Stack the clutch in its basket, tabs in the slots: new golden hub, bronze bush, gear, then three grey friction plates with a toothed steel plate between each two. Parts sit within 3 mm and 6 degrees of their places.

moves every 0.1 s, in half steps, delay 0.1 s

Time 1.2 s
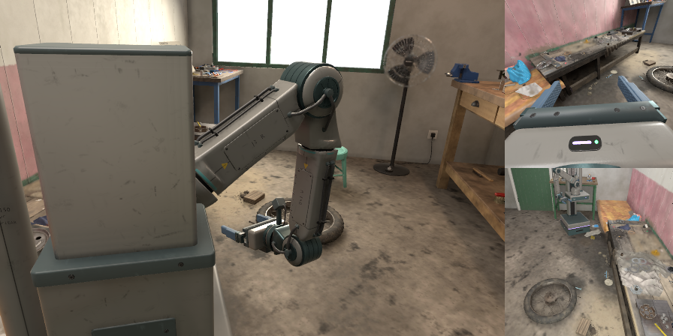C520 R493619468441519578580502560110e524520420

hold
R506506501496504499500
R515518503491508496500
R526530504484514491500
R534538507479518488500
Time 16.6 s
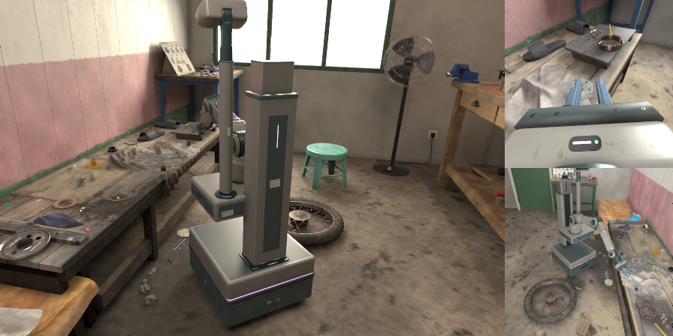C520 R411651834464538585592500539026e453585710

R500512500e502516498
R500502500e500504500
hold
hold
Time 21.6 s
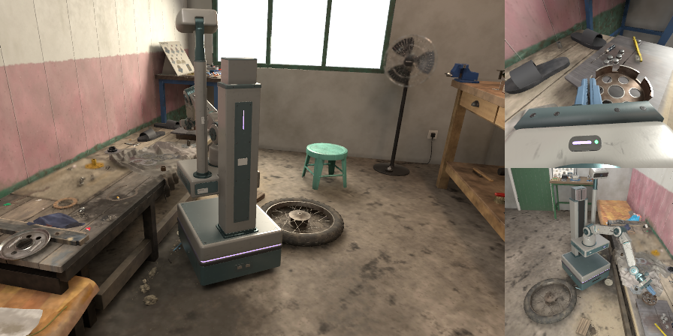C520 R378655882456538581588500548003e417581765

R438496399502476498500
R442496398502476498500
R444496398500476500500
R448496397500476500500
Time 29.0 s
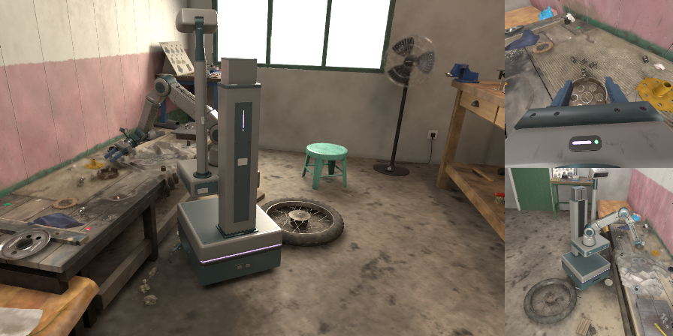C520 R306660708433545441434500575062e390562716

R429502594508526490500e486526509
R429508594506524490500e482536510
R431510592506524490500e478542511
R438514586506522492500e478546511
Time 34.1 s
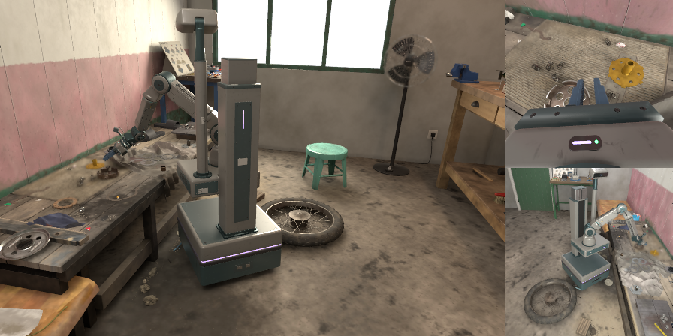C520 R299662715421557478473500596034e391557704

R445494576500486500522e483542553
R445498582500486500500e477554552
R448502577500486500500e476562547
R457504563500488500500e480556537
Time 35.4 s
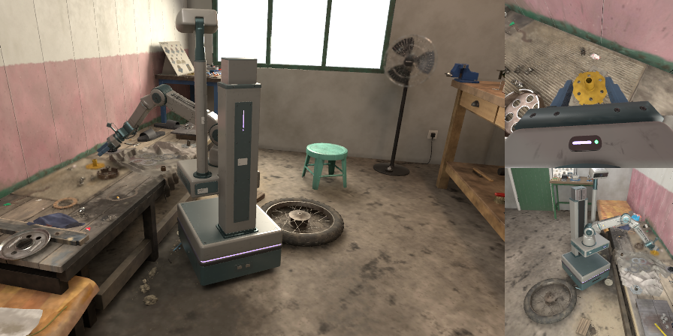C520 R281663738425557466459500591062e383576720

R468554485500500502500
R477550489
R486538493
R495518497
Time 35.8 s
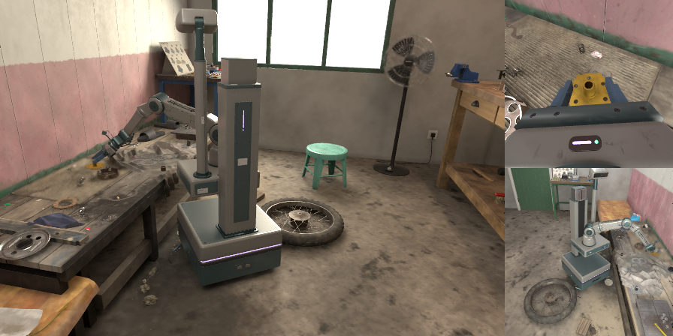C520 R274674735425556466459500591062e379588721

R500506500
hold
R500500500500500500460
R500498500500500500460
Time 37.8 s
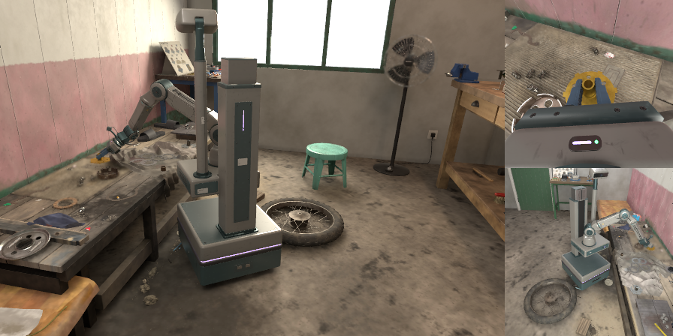C520 R288663723421556474469500595023e386567713

R576494438500512500500e525448449
R574500436500512500500e522458444
R570504439500512500500
R564510447500510498500
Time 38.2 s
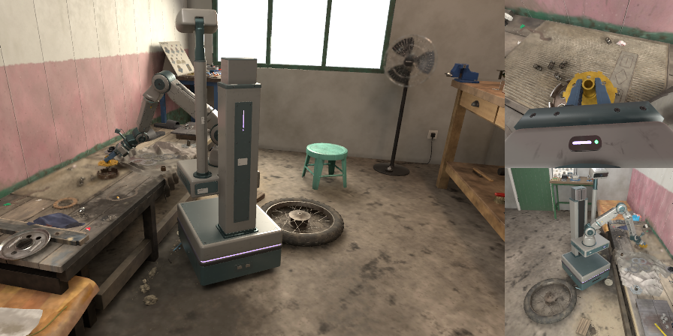C520 R304663710419556482478500598023e391556702

R547516463500508500500
R530522477
R514516491500502500500
R503504497
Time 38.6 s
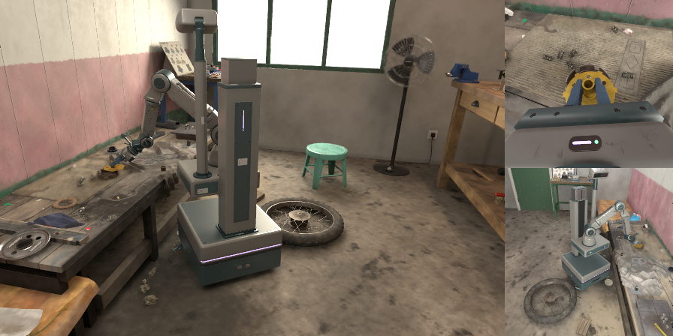C520 R313667702418556486483500599023e392554694

hold
hold
R478500495
R459502491
R459510491
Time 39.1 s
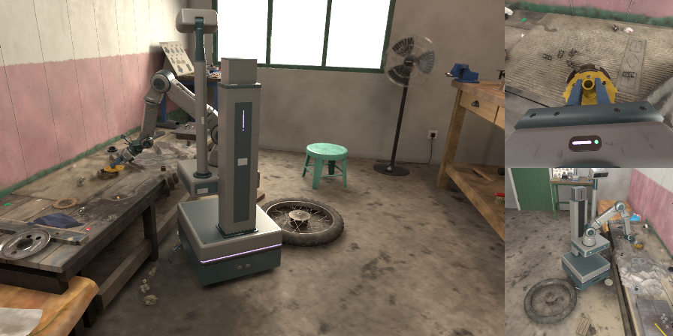C520 R311667702419556486483500599023e392555693

R472516494
R485512497
hold
R500498500
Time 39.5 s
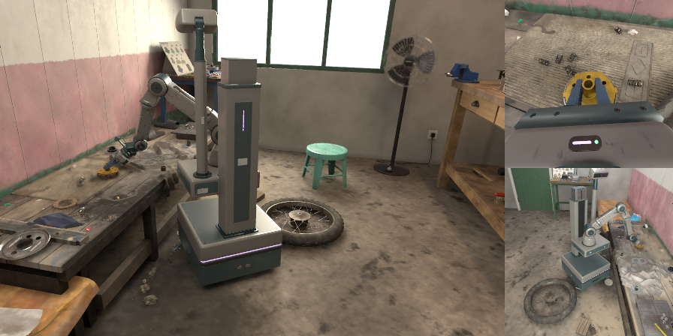C520 R304670701419556486483500599023e388559693

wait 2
R502498500
hold
R502500500
R502504500
R502506500
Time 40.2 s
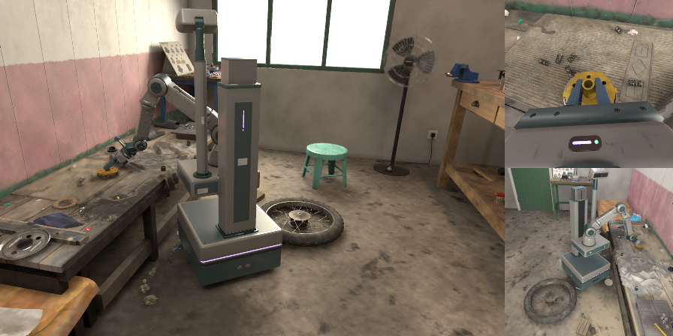C520 R304670700419556486483500599023e388559693

R500504500
R500506500
R500508500
R500510500
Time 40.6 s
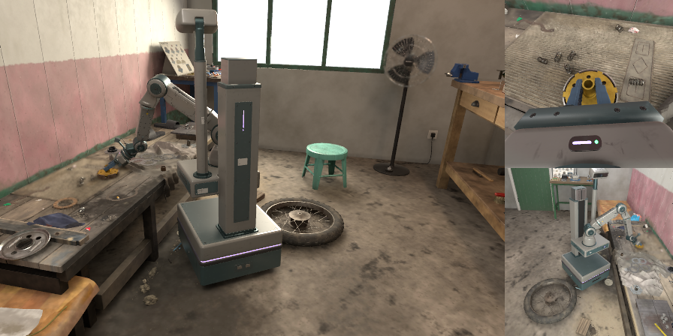C520 R305672700419556486483500599023e387560692

R500508500
R502510500
R502508502
R500506502
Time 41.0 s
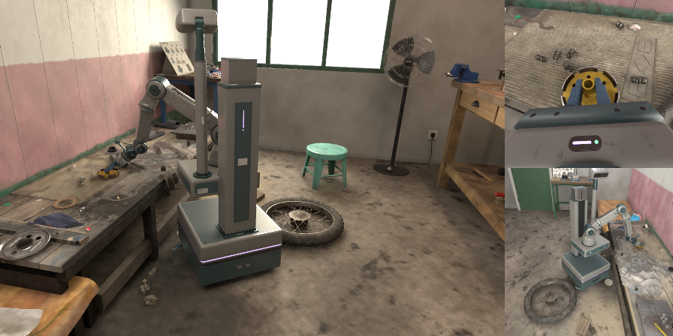C520 R305674700419556486483500599023e386562692

R500502500
hold
hold
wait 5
R500498500500500500539
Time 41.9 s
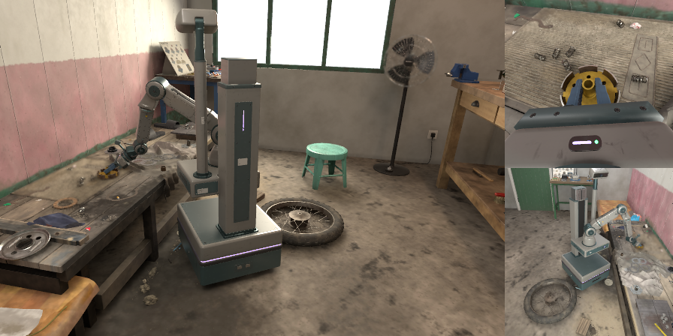C520 R305675700419556486483500599023e386563692

hold
hold
hold
hold
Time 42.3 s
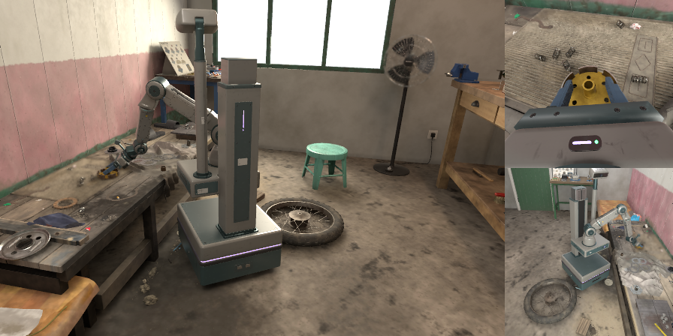C520 R304675700419556486483500599062e386562692

hold
R504474501
R513448503500498498496
R536434512500494498500
R558438522500488498500
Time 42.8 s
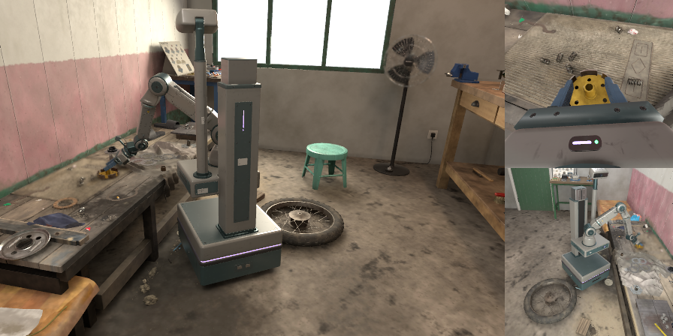C520 R306668701419557485482500598058e389558693

R581452533500482498500e552448537
R593474540500476498500
R600488545502474498500
R601492547500476498500
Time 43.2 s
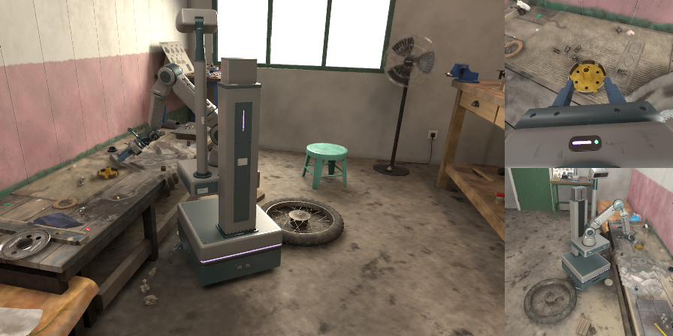C520 R324660708423558475469500595058e399547701

R601496547500476498500
R601502549500476498500
R601506549500480498500e520498545
R602510544500482498500
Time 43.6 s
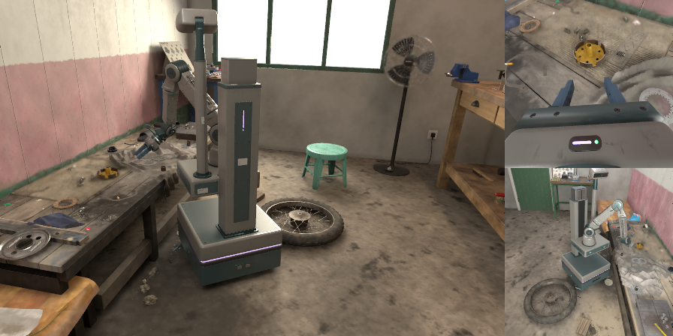C520 R345659719428559463453500588058e407543712

R603516540501484496500
R605518540502486498500
R603518536500486498500
R596518534500488498500e509516547
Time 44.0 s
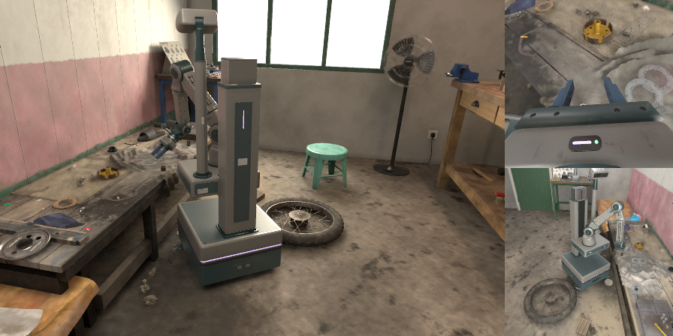C520 R368662728434561456444499583058e410544722

R576516528500492498500e504514536
R553512519500494498500
R529506510
hold
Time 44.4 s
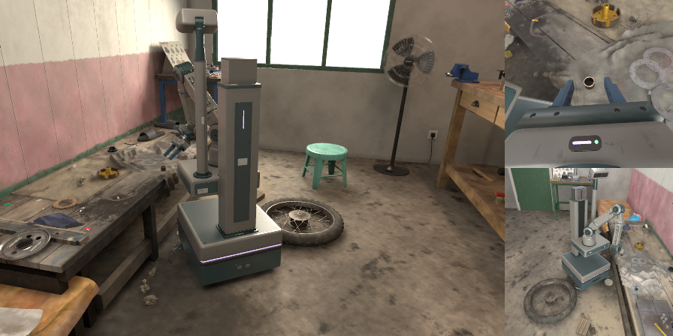C520 R382665733437561452440500580058e412547730

hold
hold
R500500500
R498504498
R485518489
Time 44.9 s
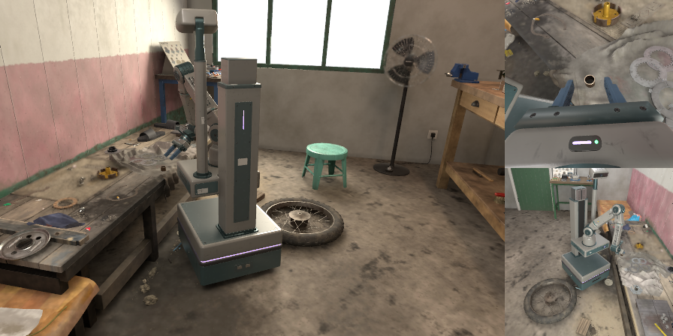C520 R383665733437561452439500580058e412547731

R473534480
R468548475502500500500
R470554478
R478550484
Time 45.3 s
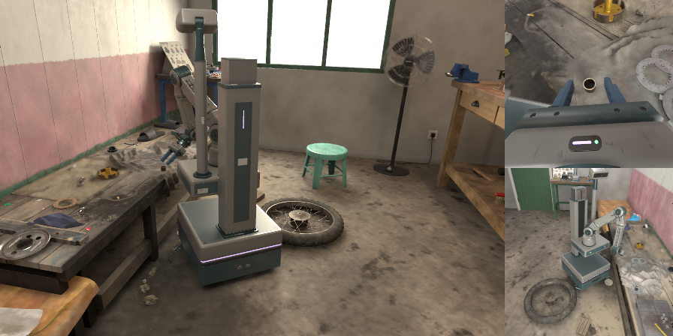C520 R377673729437562452439500580058e407552732

R490538492
R497520497
hold
R500500500
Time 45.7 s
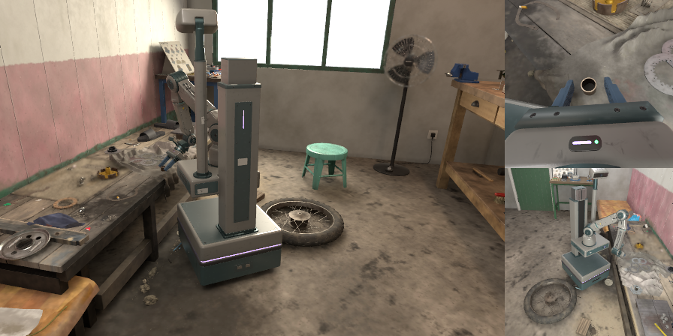C520 R375680727437562453440500580058e402559734

R500500500500500500460
hold
hold
hold
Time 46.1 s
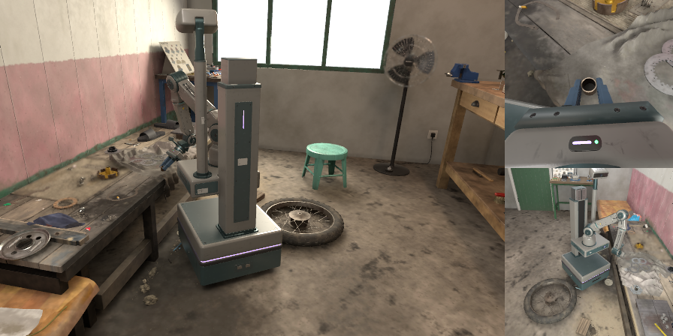C520 R375680727437562453440500580027e402559734

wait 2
R498478498e507482484
R491454498e518460469
R471438490500502500500
R449438483500506500500
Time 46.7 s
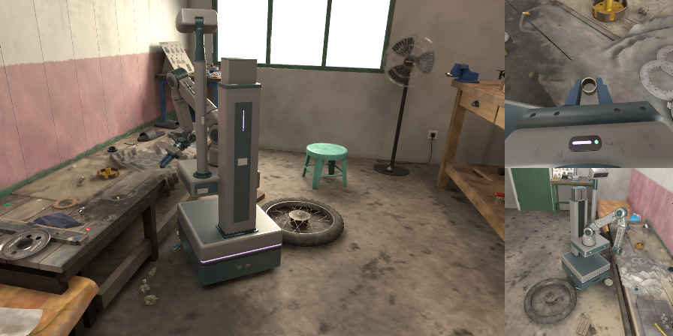C520 R373674727437562453440500580027e404555731

R426448474500508500500
R416462472500512500500
R409474467500514502500
R408480466500516502500e489490451
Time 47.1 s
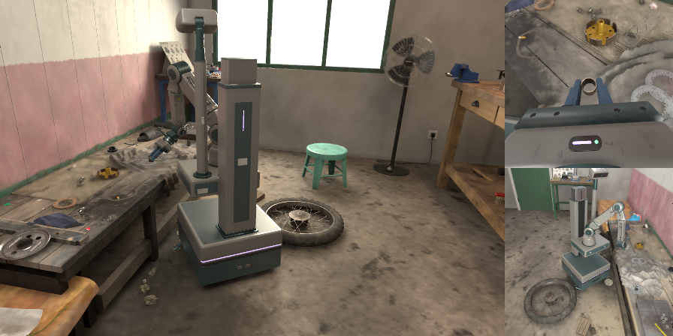C520 R357664721434562457445500584027e408546720

R408486464500516500500e485496450
R405488462500518500500
R406490464500518502500
R408492464500518502500
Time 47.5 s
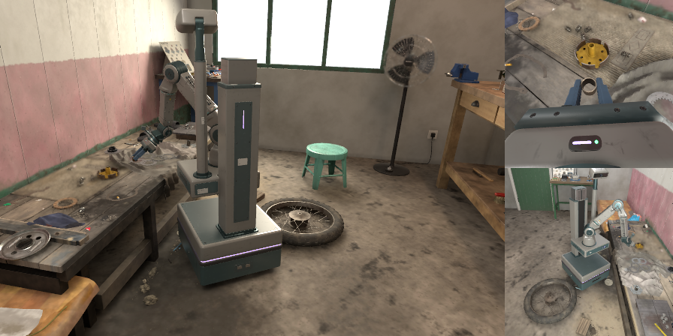C520 R337661713429562465456500590027e405544710

R408496464500520500500
R408500464500520500500
R412508467500520502500
R420514471502518502500e463528455
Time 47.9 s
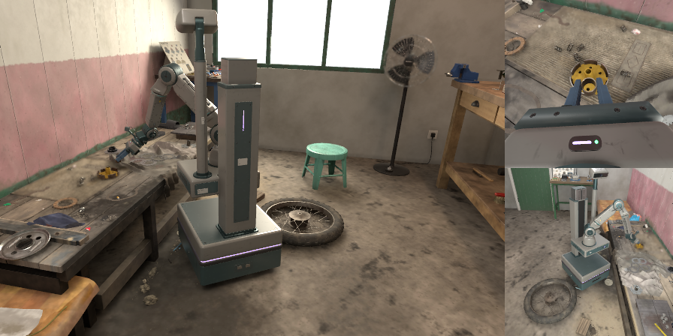C520 R317660705425561475469501595027e400547702

R442522478502514500500
R465526490500510500500
R485518497
hold
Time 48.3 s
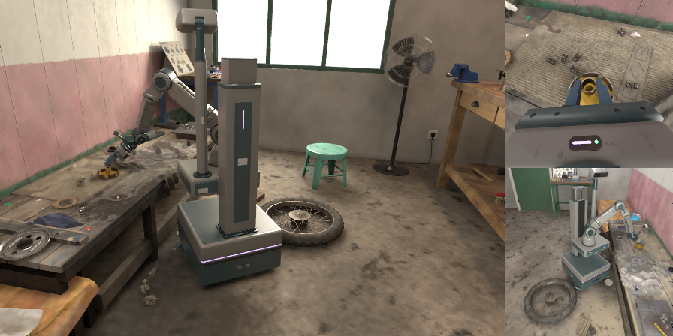C520 R306664701423561482478501597027e393552695

hold
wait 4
R500500502
R500502502502500500500
R500508500
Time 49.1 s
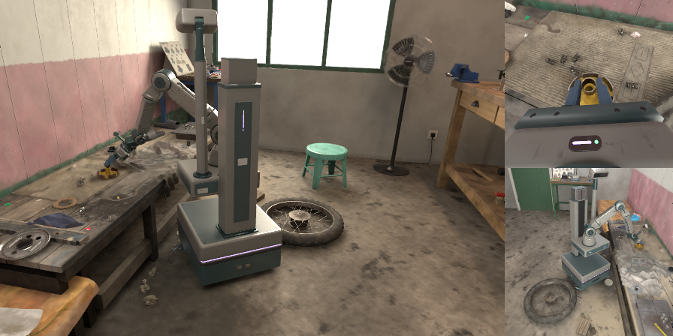C520 R306665701423561482478501597027e393553695

R500510500
R500508500
R500504500
R500506500
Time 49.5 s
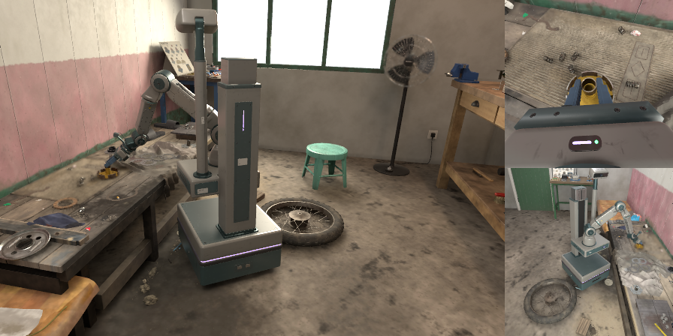C520 R306666701423561483478500597027e392554694

R500506500
R500508500
R500510500
R500512500
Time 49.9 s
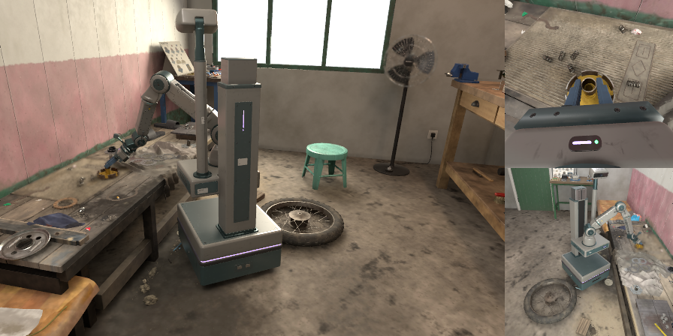C520 R306668701423561482478500597027e391555694

R500512500
R500512500
R500512500
R500510500
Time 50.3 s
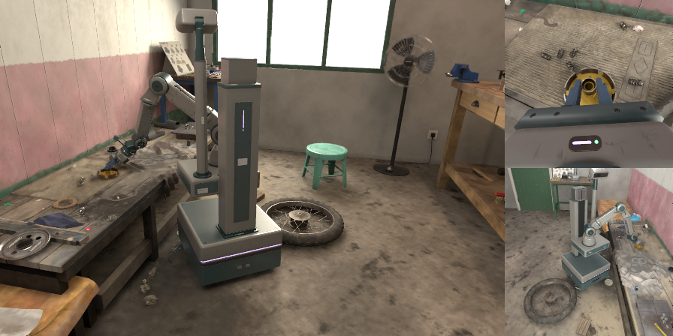C520 R306670701423561482478500597027e389557694

R500510500
R500510500
R500510500
R502508500
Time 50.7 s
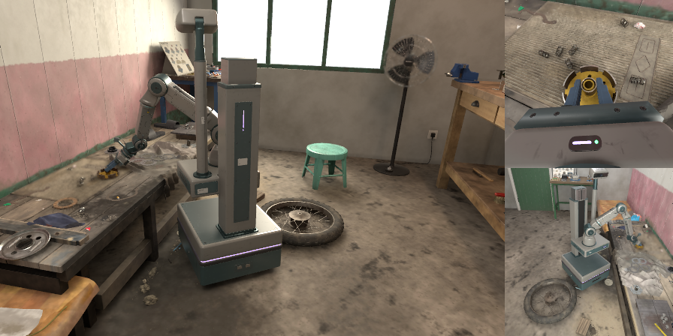C520 R306673701423561482478500597027e388559694

hold
R500504502
hold
hold
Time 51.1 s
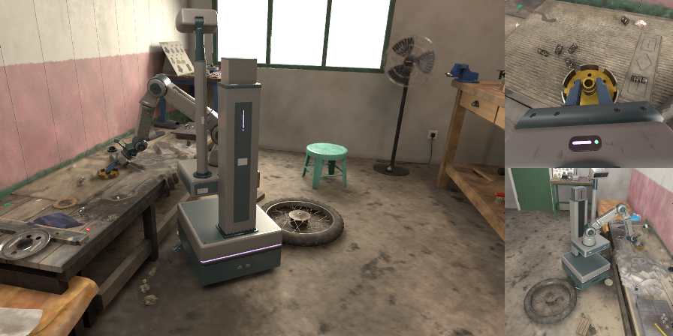C520 R306674701423561482478500597027e387560694

hold
R500500500500500500530
hold
hold
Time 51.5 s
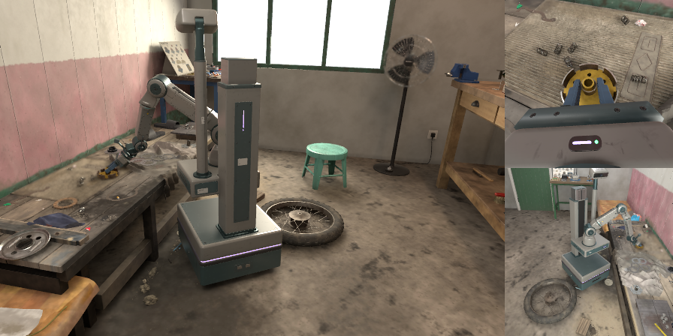C520 R306674701423561482478500597045e387560694

hold
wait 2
R504474501
R508450506500502500510
R503434532500506500500
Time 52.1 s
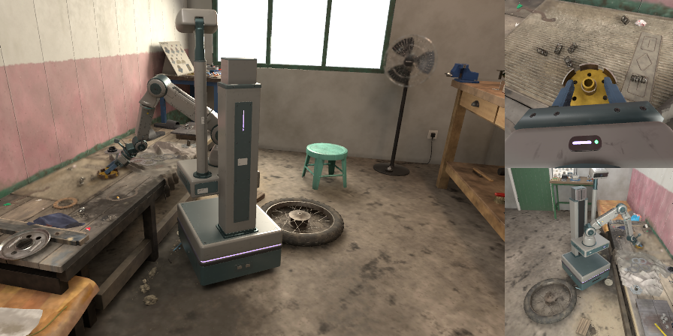C520 R306673701423561482478500597057e388559694

R495440561500510500500
R485454587500514500500
R478474599500516500500
R473484609498518500500
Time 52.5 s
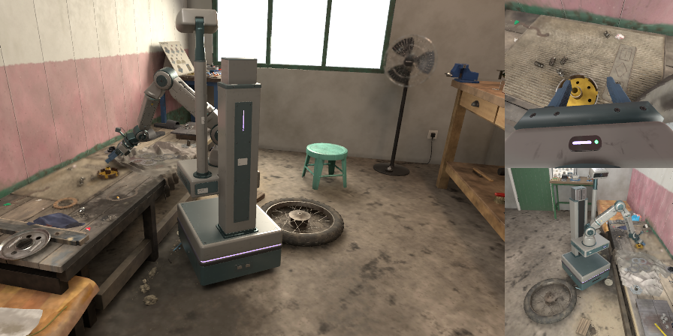C520 R305661712422561488484500599067e395551700

R476488610498518500500
R476490610500518500500e494518538
R475492608502518502500e494522536
R475494608500518502500e493524543
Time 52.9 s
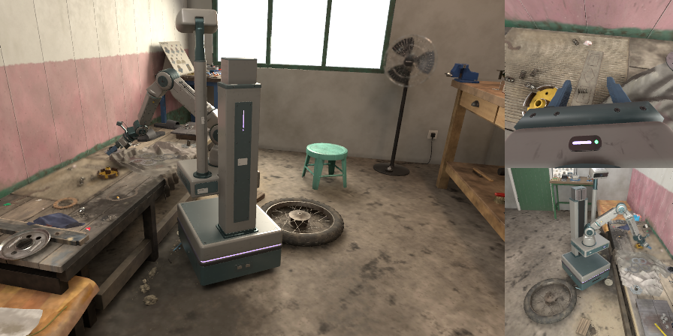C520 R300658736421561497497501600067e395554710

R476496610500516500500
R476500610500516500500
R478504610500516502500
R477506608500514502500
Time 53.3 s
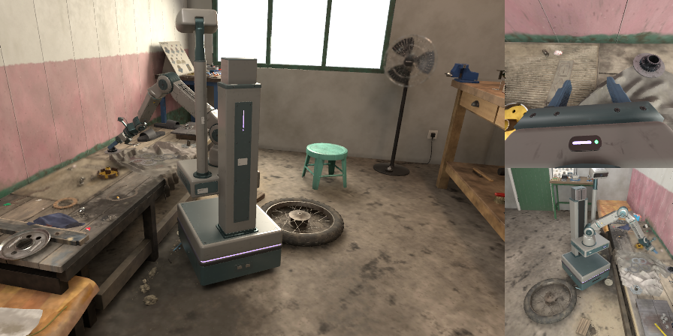C520 R295657759421561507509500600067e393560720

R475508608500514502500
R475512608500514500500e488558548
R477514606502512500500
R476514602502512502500
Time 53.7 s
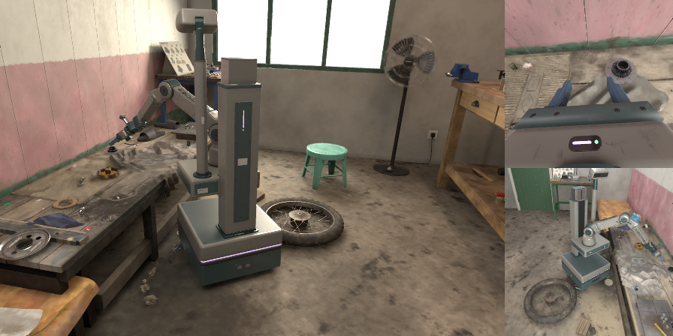C520 R289659782422561515520501598067e392571732

R479514599500512502500
R481512578500510502500
R486508556
R492504528500504500500
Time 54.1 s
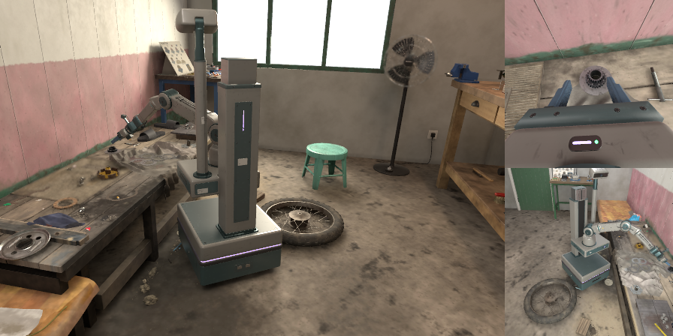C520 R285662802423560522528500596067e389585739

R498500509500502500500
hold
hold
R480514504501498504500
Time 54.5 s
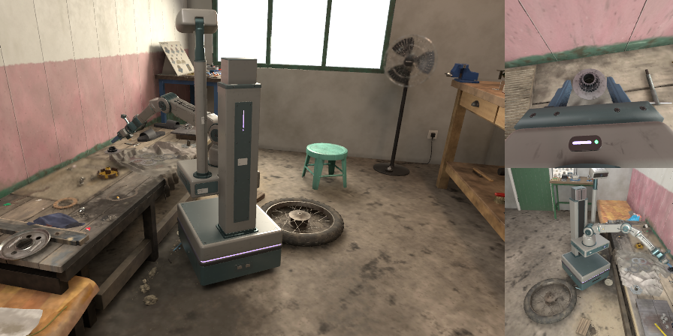C520 R284662806424560523529500596067e388589739

R461528511502498510500
R456546514502498510500
R462546513502498508500
R473546506
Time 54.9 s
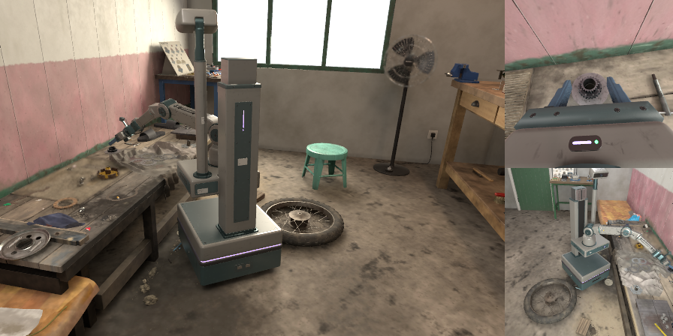C520 R278668808421556523528500596067e386600742

R484536502
R492518502
R498508500
hold
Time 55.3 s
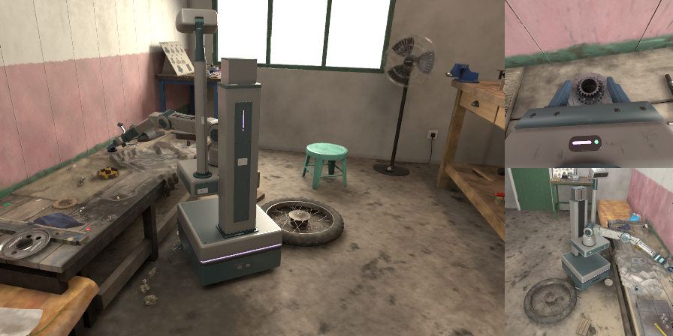C520 R274676809420555522527500596067e385614743

R500500500500500500462
hold
hold
hold
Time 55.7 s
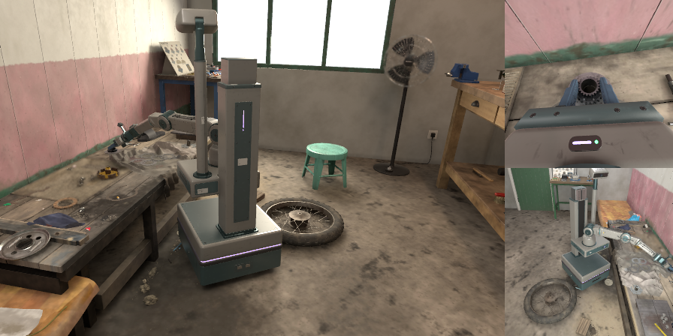C520 R274676809420555522527500596039e385614743

hold
hold
R502474498
R504450491
R514428470500498502500e505392485
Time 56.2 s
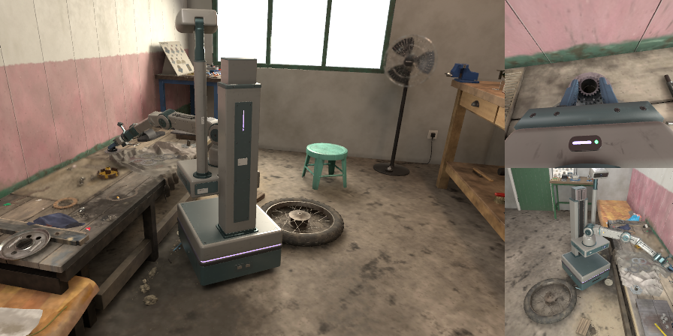C520 R274673808420555522527500596039e385613743

R525430447500494500500e514370478
R534440423500492500500e524368480
R541458409500492500500e528382479
R543472402500490500500
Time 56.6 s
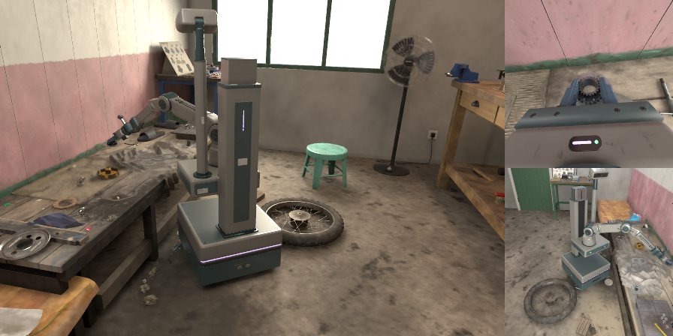C520 R280660796419555519523500597039e388588739

R543478400500490500500
R542484398500490500500
R545486400500490500500
R543488402500488500500
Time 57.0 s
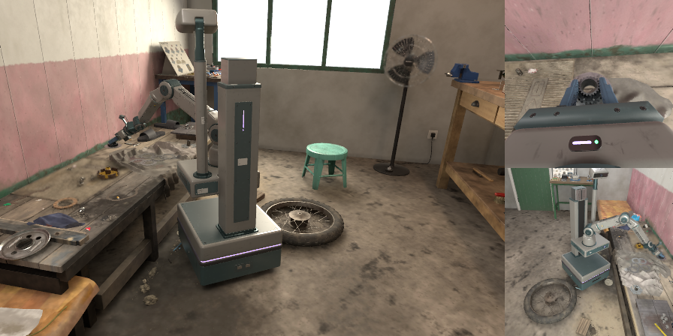C520 R289656775417555514517500599039e393569731

R543492402500488500500
R543496400500488500500
R543496400500488500500
R543498400500486500500
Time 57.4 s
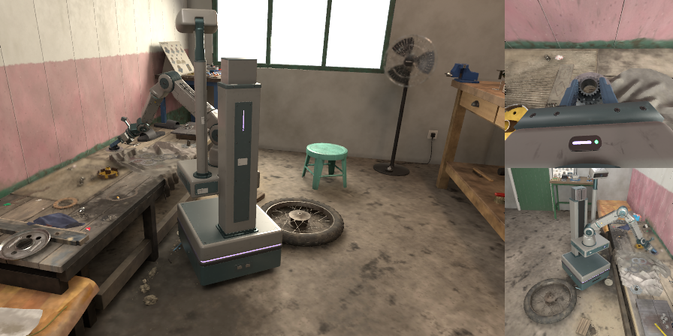C520 R298655753417555507508500600039e395558720

R543498400500486500500
R543500400498484500500
R542500398498484502500e510476455
R542502398500484502500
